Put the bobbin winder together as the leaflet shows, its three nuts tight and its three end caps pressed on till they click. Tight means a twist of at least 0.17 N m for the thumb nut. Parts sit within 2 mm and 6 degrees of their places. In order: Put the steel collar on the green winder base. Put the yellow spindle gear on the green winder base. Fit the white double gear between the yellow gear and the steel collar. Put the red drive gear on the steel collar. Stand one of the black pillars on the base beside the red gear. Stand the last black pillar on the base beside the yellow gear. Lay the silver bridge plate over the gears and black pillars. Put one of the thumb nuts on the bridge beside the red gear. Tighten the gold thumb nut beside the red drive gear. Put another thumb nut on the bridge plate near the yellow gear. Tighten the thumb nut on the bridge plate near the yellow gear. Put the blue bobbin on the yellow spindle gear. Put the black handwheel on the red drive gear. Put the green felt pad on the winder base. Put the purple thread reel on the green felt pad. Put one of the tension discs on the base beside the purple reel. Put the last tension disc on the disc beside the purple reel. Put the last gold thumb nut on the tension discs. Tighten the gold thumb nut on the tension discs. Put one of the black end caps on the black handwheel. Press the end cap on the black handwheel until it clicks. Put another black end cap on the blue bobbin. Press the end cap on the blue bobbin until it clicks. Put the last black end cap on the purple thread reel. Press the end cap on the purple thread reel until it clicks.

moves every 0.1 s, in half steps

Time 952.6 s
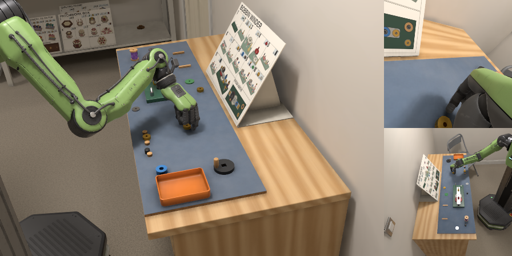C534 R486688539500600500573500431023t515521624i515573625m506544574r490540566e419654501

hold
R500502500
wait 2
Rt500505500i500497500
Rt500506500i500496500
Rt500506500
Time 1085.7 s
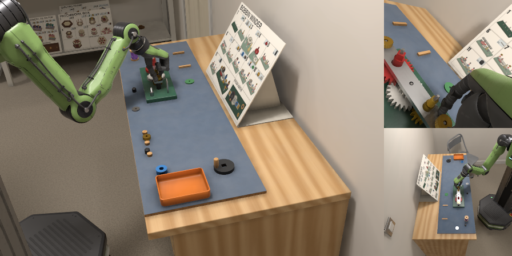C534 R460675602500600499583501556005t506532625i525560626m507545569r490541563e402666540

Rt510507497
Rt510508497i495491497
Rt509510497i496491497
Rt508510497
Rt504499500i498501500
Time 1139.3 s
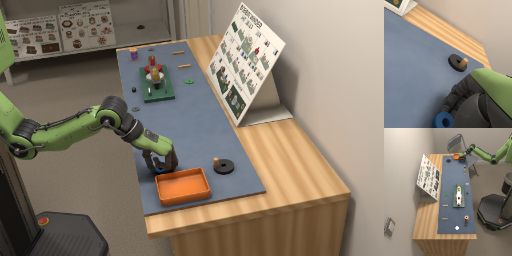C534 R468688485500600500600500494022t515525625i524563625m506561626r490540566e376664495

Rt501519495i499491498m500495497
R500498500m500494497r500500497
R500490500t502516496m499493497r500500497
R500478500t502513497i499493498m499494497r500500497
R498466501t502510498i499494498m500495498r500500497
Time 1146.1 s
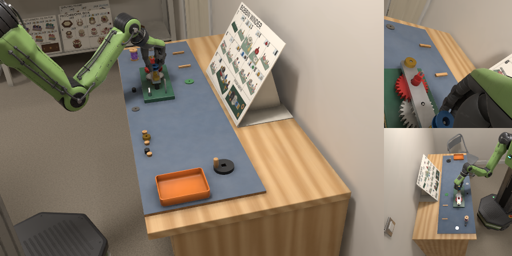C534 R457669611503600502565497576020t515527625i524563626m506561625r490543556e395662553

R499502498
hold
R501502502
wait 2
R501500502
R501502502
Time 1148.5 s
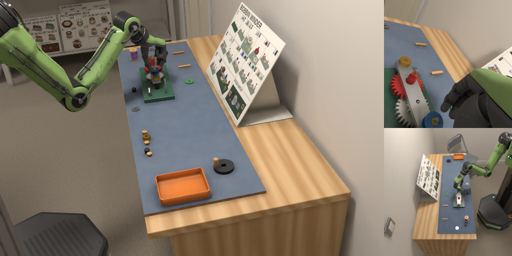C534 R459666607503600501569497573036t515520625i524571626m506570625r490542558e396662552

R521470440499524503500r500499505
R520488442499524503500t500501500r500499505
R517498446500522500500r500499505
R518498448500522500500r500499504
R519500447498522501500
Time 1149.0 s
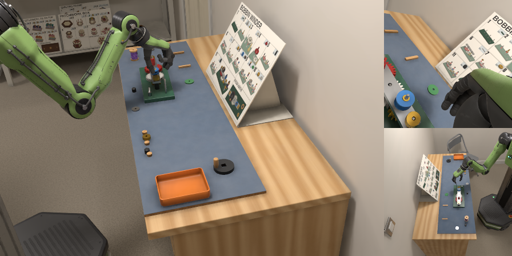C534 R463663592502600501583498556038t515520625i524574626m506573625r490540565e402663542

R519500447498524501500
R519502445500524500500
R517500446500524500500
R517500446500524500500
R518500448500526500500
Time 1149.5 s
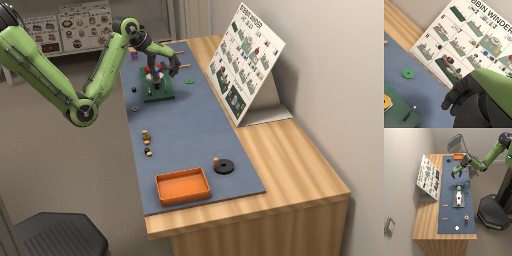C534 R468663578502600501593498537038t515520625i524574626m506573625r490540566e406664531

R519500447498526501500
R519500447498526501500
R517500446500528500500
R517500446500528500500
R517500446500528500500
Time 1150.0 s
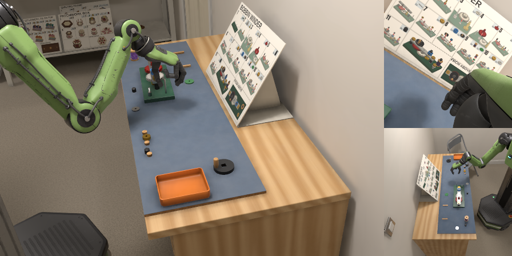C534 R473663564501600500599499512038t515520625i524574626m506573625r490540566e411662519

R519500445500528500500
R519500445498530501500
R519500445499532503500
R518500448500532500500
R518498448500532500500
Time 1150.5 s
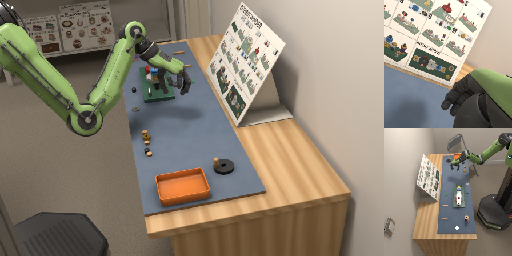C534 R477663551501600500599500484038t515520625i524574626m506573625r490540566e415659508

R517500446499530498500
R517500446499530498500
R517500446497530499500
R517498446498530496500
R517500446497526495500
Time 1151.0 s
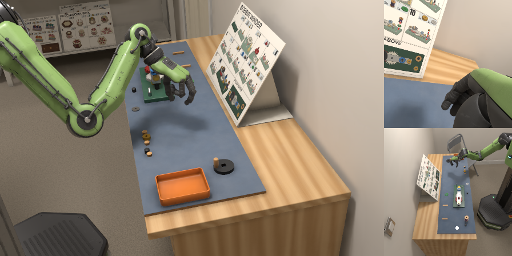C534 R482663537503600499591497458038t515520625i524574626m506573625r490540566e418654499

R517500446496524495500
R517500446496522495500
R516498449495520494500
R516500449495520494500
R518500448495520494500
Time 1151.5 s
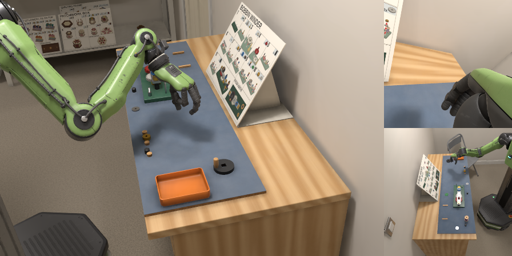C534 R487663523507600494580491441038t515520625i524574626m506573625r490540566e420650490

R517500446493520494500
R517500446493520494500
R516500449494520496500
R516500449494520496500
R518500448494520496500
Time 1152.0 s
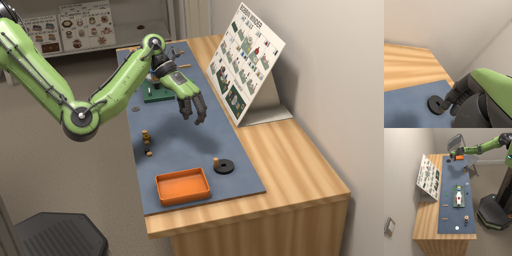C534 R492664509509599487568484428038t515520625i524574626m506573625r490540566e421645483

R518500448494520496500
R517498446495522498500
R515498451495520498500
R510498469497512499500
hold
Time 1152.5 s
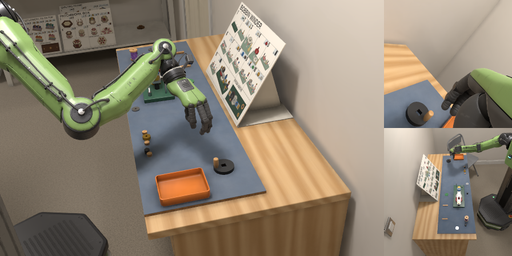C534 R495663498508598482556481419038t515520625i524574626m506573625r490540566e423641480

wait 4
R498498501
hold
hold
R500500500500500500500
hold
hold
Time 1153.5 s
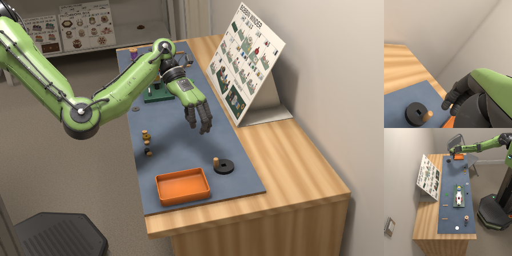C534 R495663498508598482556480419038t515520625i524574626m506573625r490540566e423640480

B500500494
R498500501 B500500485
B500500483
hold
hold
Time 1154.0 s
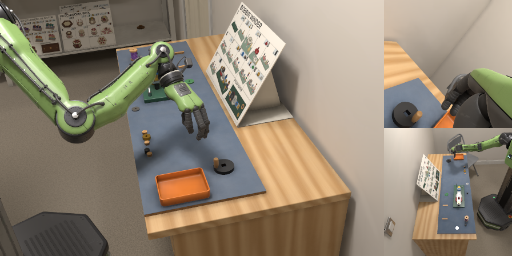C534 R493663492508598482553480417038t515520625i524574626m506573625r490540566e420641476

hold
R510508498505508502500t500495500i500504500m500505500 B500500500
R521514493508518503500t500487500i500513500m500513500
R528518489512522503500t500484500i500516500m500516500
R529518491512524503500
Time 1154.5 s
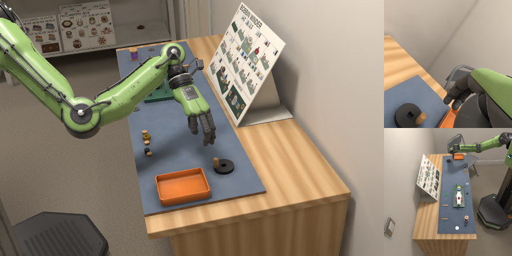C534 R498666491504599487542487410066t515507625i524588626m506588625r490540566e423641481

R526518490512526503500
R526518490512526503500
R538528487514522502500
R552538483515518500500
R546540485511504499500
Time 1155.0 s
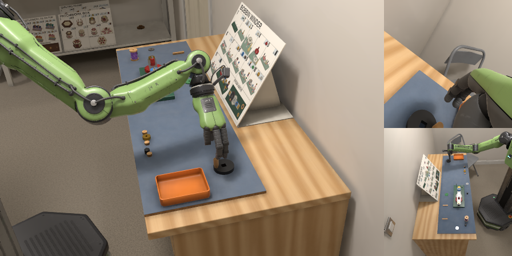C534 R508674488500600500524500403072t515503625i524590626m506590625r490540566e431638490

R533534489504488500500
R517526494499484498500
R507522497499490498500
R502514499
hold
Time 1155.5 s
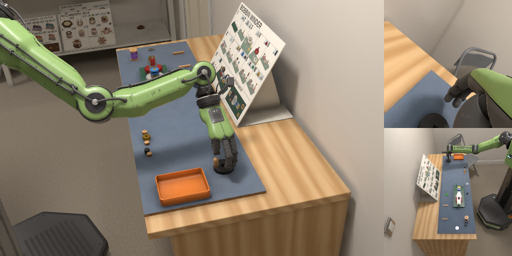C534 R511680487500600500532500405072t515503625i524590626m506590625r490540566e431638492

hold
hold
R500506500500498500500
R500516500
R498526501499496498500
R498532501499494498500
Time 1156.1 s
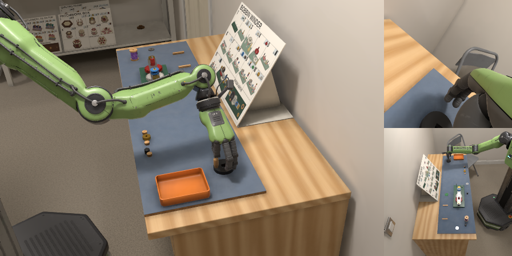C534 R511683487500600500534500406072t515503625i524590626m506590625r490540566e430639492

R498530501500494500500
R500522500500496500500
R500514500500496500500
R500508500
R500504500
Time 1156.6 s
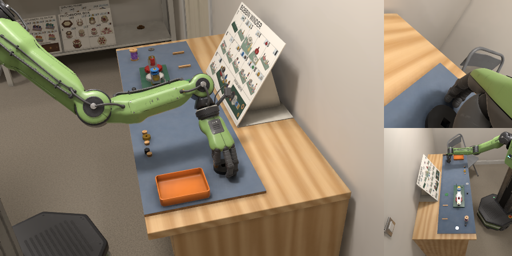C534 R511688487500600500537500407072t515503625i524590626m506590625r490540566e429641492

hold
hold
Rt500503500i500497500m500495500
hold
Rt500503500m500495500
Rt500503500i500497500m500495500
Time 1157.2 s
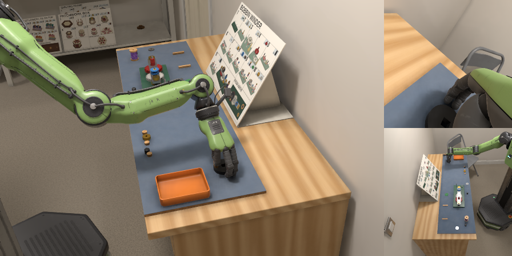C534 R511688487500600500537500407065t515506625i524588626m506586625r490540566e429641492

Rt500503499m500495500
Rt500503499i500497499m500495500
Rt500504500i500497500m500495500
Rt500505500i500496500m500495500
Rt500505500i500495500m500495500
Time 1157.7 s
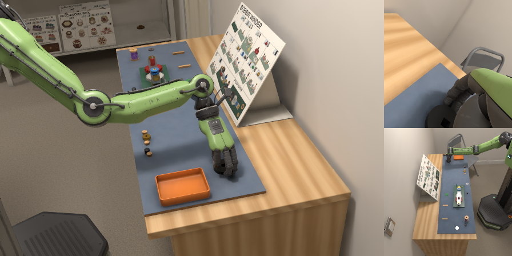C534 R511688487500600500537500407055t515511624i524582626m506580625r490540566e429641492

Rt500500501i500495500m501500500
Rt500499500i500495500
Rt500507500i500498500m500497500
Rt501519497i499495499m499492498r500500498
Rt502529495i499489498m499487497r500500497
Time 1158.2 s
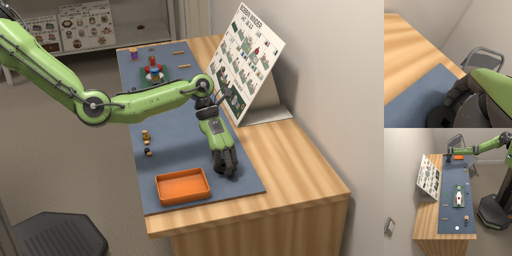C534 R511688487500600500537500407052t515513624i524580625m506580625r490540565e429641492

R499494503t502530494i499486498m500485496r500500497
R499484503500502500500t502530494i499484498m500484496r500500497
R496474511r500500497
R493466523r500500497
R488468536500494500500r500501497
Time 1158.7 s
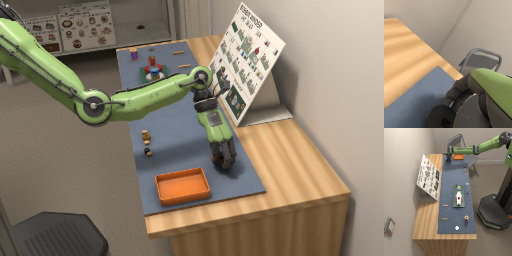C534 R510683490500600500537500407051t515513624i525578626m506579625r490541560e429641492

R485476544500486500500
R482486548500482500500t503531493r500501498
R483488550500480500500
R483488550501478502500r500501498
R484490551501476502500
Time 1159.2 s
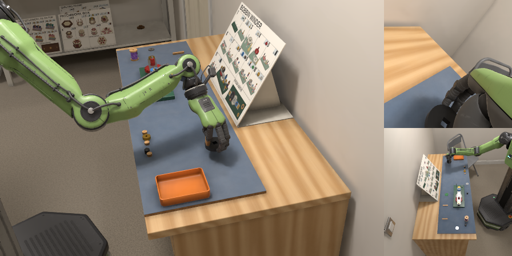C534 R506679502500600500553500415051t515513624i525579626m506579625r490542556e426644492

R484492551500474500500
R481492550500474500500
R482492552500474500500
R484492551500472500500
R484494551500472500500
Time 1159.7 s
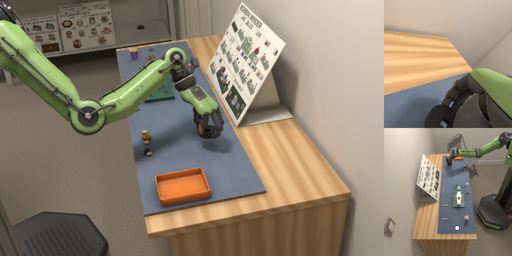C534 R501677515501600500572499431051t516513624i525579626m506579625r490542556e422649494

R482492552500472500500
R482492552500472500500
R484492551501472502500
R485494553501474502500
R484492551500474500500
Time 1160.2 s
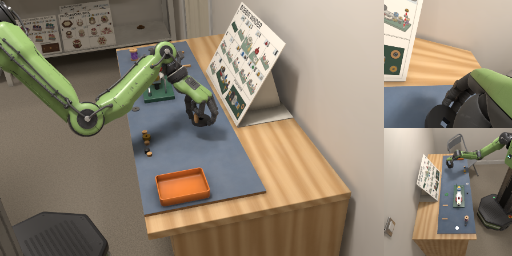C534 R497675529500600500587500451051t516513624i525579626m506579625r490542556e420652498

R482492552500472500500
R482492552500472500500
R482492552500474500500
R482492552500474500500
R482492552500474500500
